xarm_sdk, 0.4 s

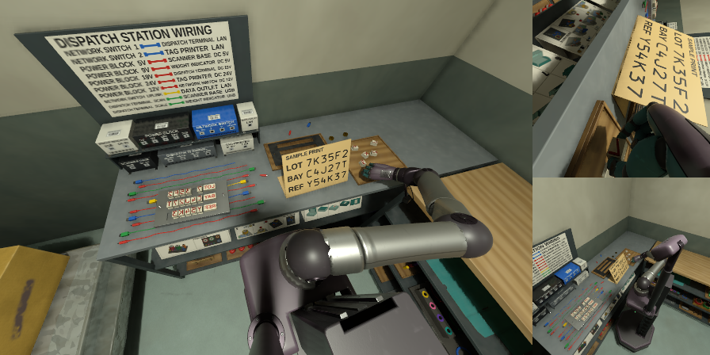R 347 -528 44, 68 -25 -69, 35 94 0, 12, tips 15 28 124, 16 66 125, 7 44 71, -10 40 63, -21 39 57. Base. Camera 8 127 772, 54 -18 -82, -32 -95 0
arm.set_servo_cartesian([347.1, -528.2, 44.0, 180.0, 46.2, 159.7])
arm.set_gripper_position(108)
arm.move_thumb(15.4, 27.7, 124.2)
arm.move_index(15.8, 66.1, 125.0)
arm.move_middle(6.5, 43.6, 71.4)
arm.move_ring(-9.8, 40.3, 63.0)
arm.move_little(-20.8, 39.1, 57.2)
base.move(0.0, 0.0, 0.0)

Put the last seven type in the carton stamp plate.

arm.set_servo_cartesian([348.5, -529.1, 60.0, 179.6, 34.0, 144.7])
arm.set_gripper_position(0)
arm.move_thumb(15.8, 38.7, 121.7)
arm.move_index(16.8, 55.7, 122.5)
arm.move_middle(6.6, 43.6, 66.6)
arm.move_ring(-9.7, 40.3, 58.4)
arm.move_little(-20.1, 40.1, 54.5)
